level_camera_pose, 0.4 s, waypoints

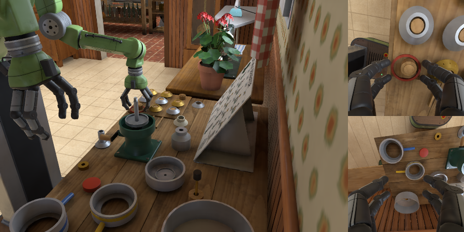R -254 302 514, 16 98 -6, 37 0 93, 72, tips 18 -44 147, 18 44 147, -18 44 147, -18 -44 147. L -157 557 1095, 0 100 0, 99 0 -16, 64, tips 19 40 146, 18 -40 146, -18 -39 146, -18 39 147. Base. Camera 574, 0 48 88, 100 -1 0
R437575379516598494537500593072t500500500i500500500m500500500r500500500 L461639524500600500599500484064t500500500i500500500m500500500r500500500 B500500500

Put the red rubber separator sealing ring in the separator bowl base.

L461640524500600500599500484064i500499500
